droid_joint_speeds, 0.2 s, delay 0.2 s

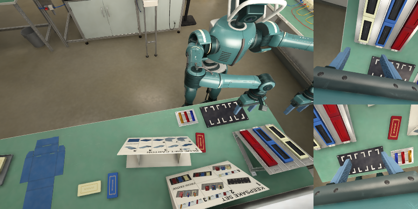R joints 106 27 -93 102 -86 89 -105, 460 -69 292, 19 -1 -98, 0 -100 1, 76. L joints 105 50 -99 101 90 -82 51, 511 236 265, 23 0 -97, 0 -100 0, 76. Torso joints 453. Base. Camera 690 -608 990, -46 10 -88, 21 98 1

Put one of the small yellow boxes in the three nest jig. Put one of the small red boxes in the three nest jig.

[-0.38, -0.41, -0.13, -0.41, -0.56, -0.25, 0.07, 0.31, -0.44, -0.07, -0.25, -0.16, -0.64, 0.74, 0.17, 0.31, 0.016, 0.000, 0.000, 0.00]
